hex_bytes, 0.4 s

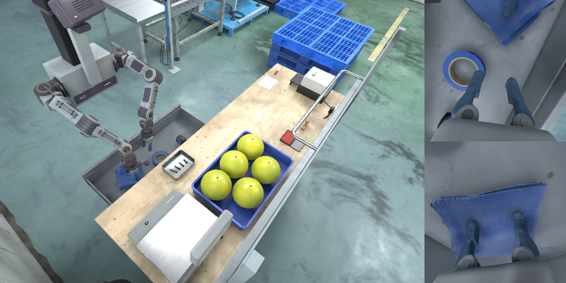R -372 1295 737, 0 100 0, 49 0 -87, 58. L -316 1218 887, -8 97 -24, -82 8 57, 39. Base. Camera 2069, 6 79 62, 100 -7 0

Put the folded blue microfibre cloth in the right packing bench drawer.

7DC7FE7FE7F97FC3BA3078E48548A584C72B850751800800800
